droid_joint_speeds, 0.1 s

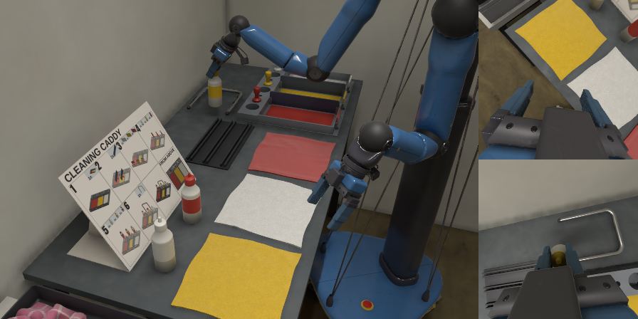R joints 28 19 102 -1 -90 3, 567 -483 1006, 43 -26 -87, -52 -85 -1, 29. L joints 30 -11 132 11 -92 -18, 417 360 979, 50 7 -86, 14 -99 0, 94. Torso joints 740. Base. Camera 789 1154 1708, -16 -81 -56, -98 20 0

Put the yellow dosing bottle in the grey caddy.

[0.31, -0.10, 0.16, -0.02, -0.05, -0.02, 1.00, -0.01, 0.00, 0.00, 0.00, 0.00, 0.00, 0.00, 0.000, 0.000, 0.000, 0.00]
